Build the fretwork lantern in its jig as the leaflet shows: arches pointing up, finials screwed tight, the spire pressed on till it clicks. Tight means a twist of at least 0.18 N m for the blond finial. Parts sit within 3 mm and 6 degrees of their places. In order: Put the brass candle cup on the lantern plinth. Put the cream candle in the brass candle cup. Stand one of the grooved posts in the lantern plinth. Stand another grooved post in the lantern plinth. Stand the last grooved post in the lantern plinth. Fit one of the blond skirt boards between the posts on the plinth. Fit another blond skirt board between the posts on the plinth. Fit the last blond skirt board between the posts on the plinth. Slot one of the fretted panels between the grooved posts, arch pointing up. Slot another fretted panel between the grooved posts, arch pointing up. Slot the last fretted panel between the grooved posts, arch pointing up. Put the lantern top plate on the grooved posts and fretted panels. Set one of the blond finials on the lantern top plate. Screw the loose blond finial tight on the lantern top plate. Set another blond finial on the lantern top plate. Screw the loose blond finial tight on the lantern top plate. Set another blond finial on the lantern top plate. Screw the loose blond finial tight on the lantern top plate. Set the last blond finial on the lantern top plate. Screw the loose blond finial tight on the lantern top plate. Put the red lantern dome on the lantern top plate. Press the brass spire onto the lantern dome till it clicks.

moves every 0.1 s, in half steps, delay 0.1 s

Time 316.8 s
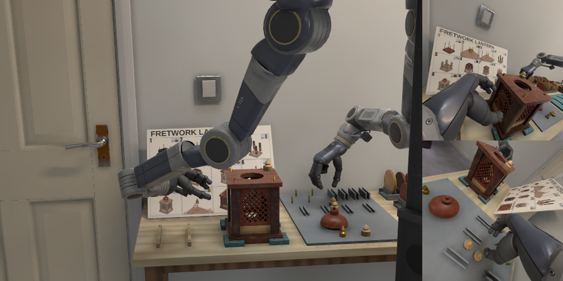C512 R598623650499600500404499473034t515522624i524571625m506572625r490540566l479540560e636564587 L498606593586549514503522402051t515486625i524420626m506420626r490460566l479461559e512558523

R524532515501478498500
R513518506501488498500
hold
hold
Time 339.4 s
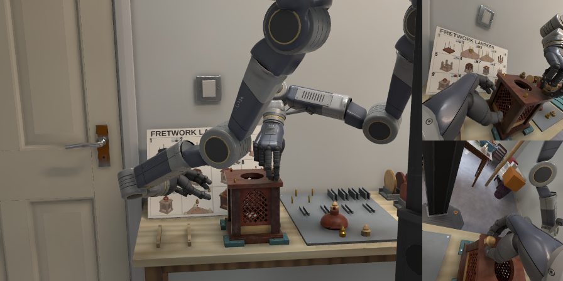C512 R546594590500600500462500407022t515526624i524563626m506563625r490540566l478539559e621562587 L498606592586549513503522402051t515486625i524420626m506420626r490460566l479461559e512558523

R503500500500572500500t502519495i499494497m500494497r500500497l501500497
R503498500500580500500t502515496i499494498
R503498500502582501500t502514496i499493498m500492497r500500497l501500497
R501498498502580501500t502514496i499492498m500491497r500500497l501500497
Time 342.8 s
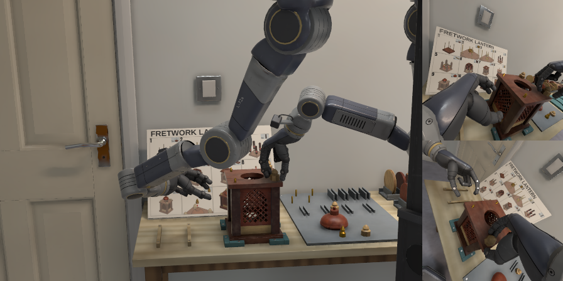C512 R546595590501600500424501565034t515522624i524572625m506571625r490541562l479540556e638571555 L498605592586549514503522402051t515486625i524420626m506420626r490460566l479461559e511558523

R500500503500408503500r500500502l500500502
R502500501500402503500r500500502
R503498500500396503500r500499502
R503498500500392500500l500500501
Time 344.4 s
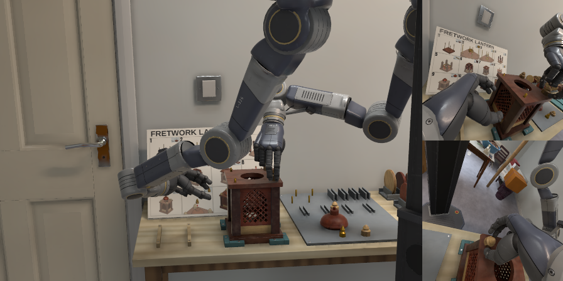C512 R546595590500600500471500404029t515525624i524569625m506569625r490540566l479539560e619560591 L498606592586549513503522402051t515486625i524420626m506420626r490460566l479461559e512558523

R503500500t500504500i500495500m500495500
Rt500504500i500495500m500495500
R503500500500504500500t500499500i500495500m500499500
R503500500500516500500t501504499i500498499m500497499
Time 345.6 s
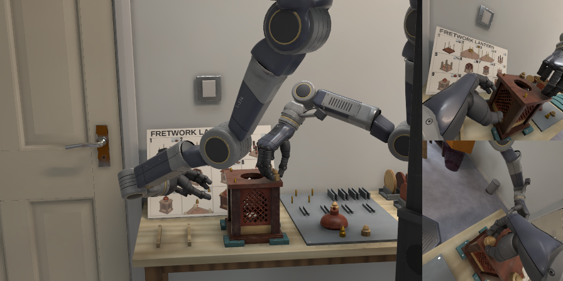C512 R546595590500600500406500467018t515530624i524563625m506563625r490540560l480540555e633570565 L498605592586549513503522402051t515486625i524420626m506420626r490460566l479461559e512558523

R503500500500580500500t503519494m500491497l500500498
R501498498500582500500t502514496i499493498m500493498r500501498l500501498
R501498498502582501500t502516495i498492497m500492497
R501500498502580501500t502518494i498491497m500491496r499501499l500501499
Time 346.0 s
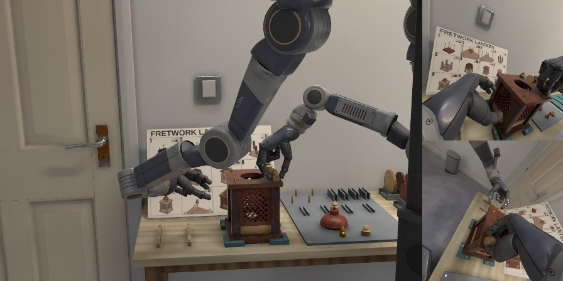C512 R546595590500600500404500527018t515530624i524563625m506563625r491541558l479540552e638571554 L498605592586549514503522402051t515486625i524420626m506420626r490460566l479461559e511558523

R501500498500580500500t502520493i498490497r499501499l500501499
R501498498500582500500
R501498498500582500500m500490496r500501499l500501499
R501498498500582500500r500502499
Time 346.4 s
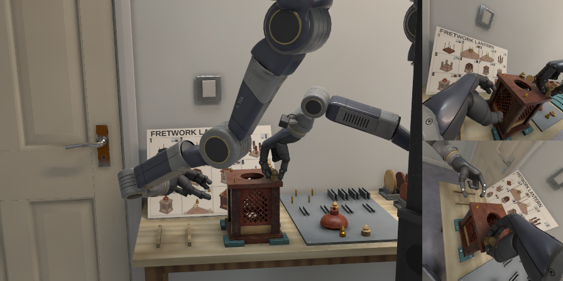C512 R546595590499600500436500577018t514530624i524563625m506563625r490542556l478541551e636571559 L498606592586549513503522402051t515486625i524420626m506420626r490460566l479461559e511558523

R503498500500582497500
R503500500500582497500
R503500500498578499500
R503498500498564499500
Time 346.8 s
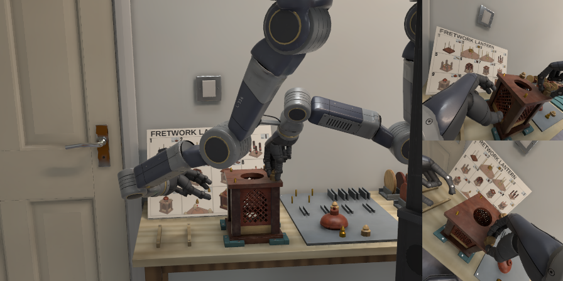C512 R546595590499600501492499600018t514530624i524563625m506563625r490543556l478542551e622568569 L498606592586549513503522402051t515486625i524420626m506420626r490460566l479461559e511558523

R503498500498548499500
R503498500498526499500
Rt504520494
hold
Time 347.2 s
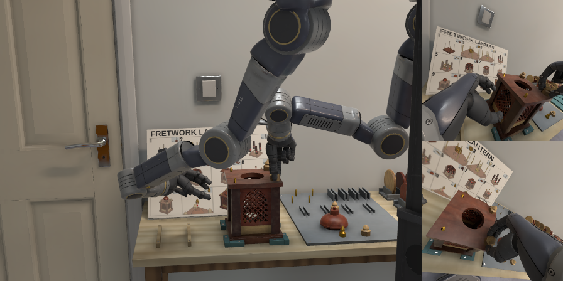C512 R546595590500600500521500598018t514530624i524563625m506563625r490543556l478542551e615567571 L498606592586549513503522402051t515486625i524420626m506420626r490460566l479461559e512558523

R503498500500500500500
Rt503515496i498492498m499492497
Rt501505499i499497499m500497499
R503500500500494500500t500499500i500501500m500501500
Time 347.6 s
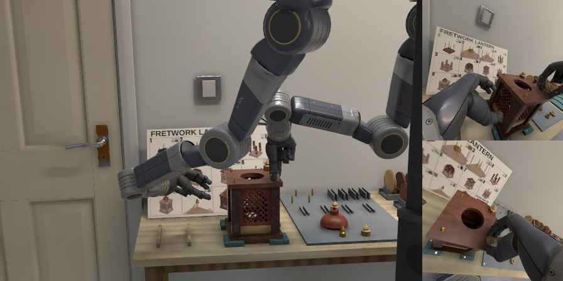C512 R546595590500600500521500598018t515530624i524563625m506563625r490543556l478542551e615567571 L498606592586549514503522402051t515486625i524420626m506420626r490460566l479461559e512558523

R503500500500468500500t500498500i500502500m501502500
R503500500500438500500t500497500i500503500m500504500
R504500498500414500500t500497500i500504500m500504500
R504500498500400500500t500494500i500505500m500506500r500498504l500498504
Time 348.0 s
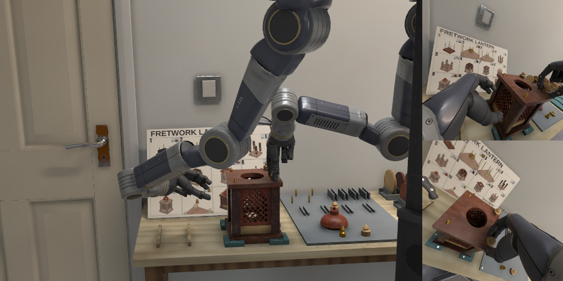C512 R546595590500600500489500599024t515526624i524566625m506566625r490543556l478542551e626570567 L498606592586549514503522402051t515486625i524420626m506420626r490460566l479461559e512558523

R504498498500398500500t500496500i500504500r500499503l500499503
R504498498500404503500r500498506l501498505
R501500498500408503500
R500500500500408503500i500501500r500500504l500500502
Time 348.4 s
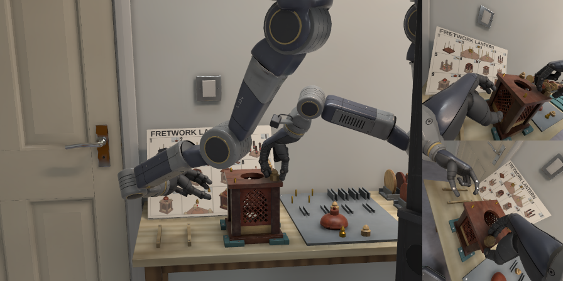C512 R546595590501600499425501566034t515522624i524571625m506571625r490541561l478540555e638571555 L498605592586549514503522402051t515486625i524420626m506420626r490460566l479461559e511558523

R502498501500406503500r500500502l500500502
R503500500500400500500r500500502
R503500500500392500500r500500502l500500502
R504498501499388502500r500500502l500500502e468490594
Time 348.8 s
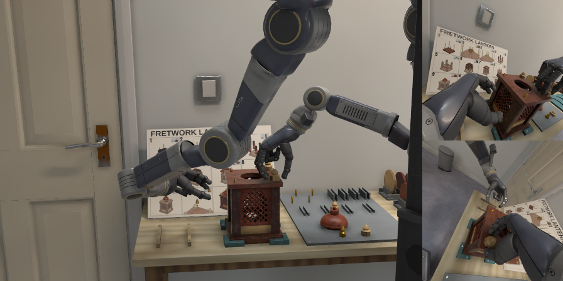C512 R546595590501600501400501499034t515522624i524571625m506572625r490541564l478539558e634571561 L498605592586549514503522402051t515486625i524420626m506420626r490460566l479461559e511558523

R504498501499388502500r500499501
R504500501498390499500r500499501
R503498497498394499500
R503498497498406499500l501500500
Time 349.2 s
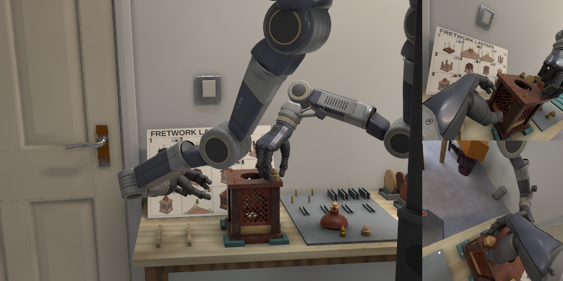C512 R546595590500600501433501425034t515522624i524571625m506572625r490540566l478539559e625565584 L498606593586549513503522402051t515486625i524420626m506420626r490460566l479461559e512558523

R503498500498428499500
R503498500500462500500
R504498498
hold
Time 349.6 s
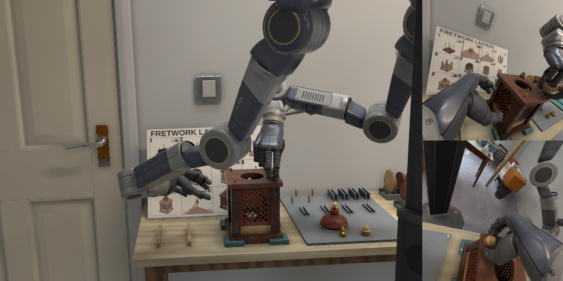C512 R546595591500600501471500404034t515522624i524571625m506572625r490540566l479539559e620560591 L498606592586549513503522402051t515486625i524420626m506420626r490460566l479461559e512558523

hold
Rt500505500i500495500m500495500
hold
Rt500505500i500495500m500494500
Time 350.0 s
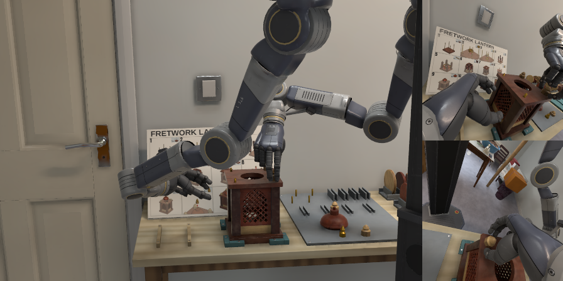C512 R546595590500600500471500404029t515524624i524569625m506569626r490540566l479539559e620560591 L498606592586549513503522402051t515486625i524420626m506420626r490460566l479461559e512558523

Rt500504500i500495500m500494500
Rt500504500i500495500m500494500
R501500498500504500500t500504500i500495500m500499500
R503500500500518500500t501505499i499498499m500497498
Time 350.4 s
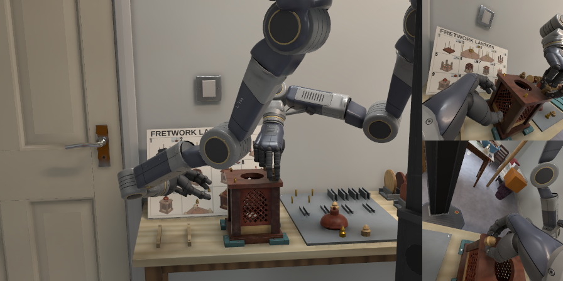C512 R546595590500600500470500404021t515528625i524564626m507564626r490540566l479539559e620560591 L498606592586549514503522402051t515486625i524420626m506420626r490460566l479461559e512558523

R503500500500534500500t501513496i499495498m499494497r500500497l500500498
R503500500500554500500t502516495i498494498m499492497
R503500500500572500500t502514496r500500497l501500497
R503498497500580500500t503515496i499492498r500500497
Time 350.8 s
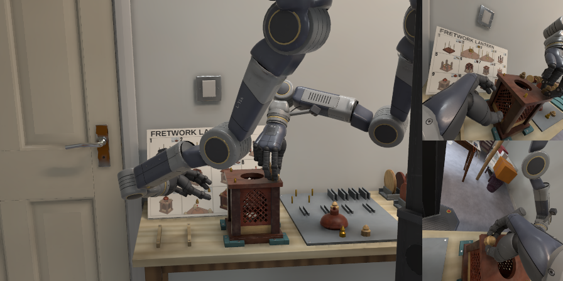C512 R546595590500600500442500419018t514530624i524564625m506563625r490540564l479539557e626566582 L498606593586549513503522402051t515486625i524420626m506420626r490460566l479461559e512558523

R503498497500580500500i499491497m500492497r500500497l501500498
R501500498502580501500t503517495i499490497m500491497r500500497l500500498
R503500497502582501500t503520494i498490497m500490496r500500497l500500498
R503498497500582500500t503521493i498489497l500500498
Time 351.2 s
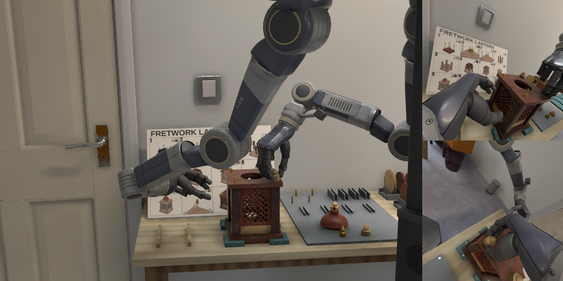C512 R546595590500600500406500467018t514530624i524563625m506562625r490540560l479539555e633570565 L498606592586549513503522402051t515486625i524420626m506420626r490460566l479461559e512558523

R503498497500580500500r500501497l500501498
R501500498500580500500l500501498
R501500498500580500500
R501498498501580498500
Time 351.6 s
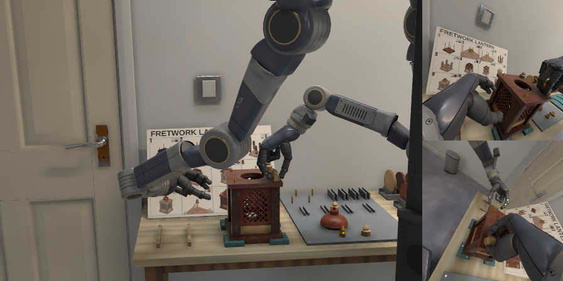C512 R546595590500600499404500527017t514530624i524563626m506562625r490541557l479540552e638571554 L498605592586549513503522402051t515486625i524420626m506420626r490460566l479461559e512558523

R501498498501580498500i498489496r499501499l500501499
R501498498500580500500
R501498498502582501500
R501498498500582500500r500502499
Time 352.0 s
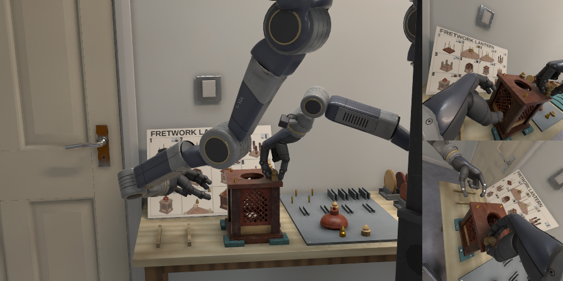C512 R546595590500600499436500577017t514530624i524563625m506562625r490541556l478541551e635571559 L498606592586549513503522402051t515486625i524420626m506420626r490460566l479461559e511558523

R501498498500582500500
R503498500500582500500
R503498500501578498500e422480552
R500498500498564499500
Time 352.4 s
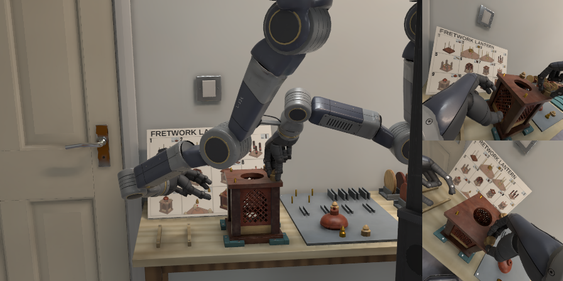C512 R546595590499600500492500600017t514530624i524563625m506562625r490543556l478541551e622568570 L498606592586549513503522402051t515486625i524420626m506420626r490460566l479461559e512558523

R500498500498546499500
R503498500498526499500
Rt506521493
hold
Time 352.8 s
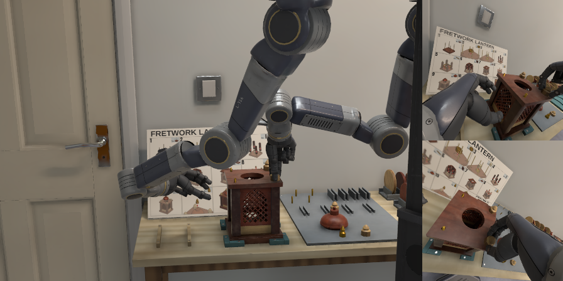C512 R546595590500600500521500598017t513530624i524563625m506562625r490543556l478541551e615566573 L498606592586549513503522402051t515486625i524420626m506420626r490460566l479461559e512558523

hold
Rt502511497i499494498m500495498
R503500500500494500500t499500500i500499500m500501500
R503500500500468500500t499499500i500501500m500502500
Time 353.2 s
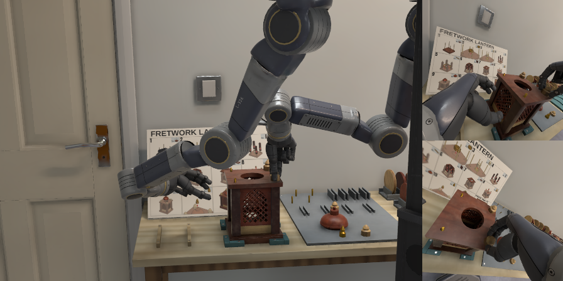C512 R546595590500600500520500598018t514530624i524563625m506562625r490543556l478541551e616567573 L498606592586549513503522402051t515486625i524420626m506420626r490460566l479461559e512558523

R503500500500438500500t499498500i500503500m500503500
R504500498500414500500t500497500i500504500m500504500
R504500498499400502500t500494500i500506500m500507500r500499502l500499501
R504500498499398502500m500506500r500498506l501497503
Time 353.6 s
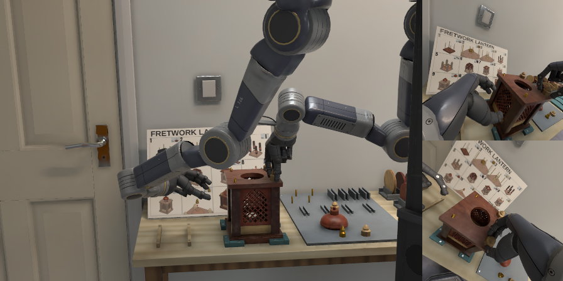C512 R546595590501600499470501595026t514526625i524567625m506567625r490543556l478541551e631570565 L498606592586549514503522402051t515486625i524420626m506420626r490460566l479461559e512558523

R503498500502404501500t501497500r500499504l501498505
R501498498502408501500i499501500r500497504
R501500498500408503500r500498504l500500502
R502500501500406503500l500500504
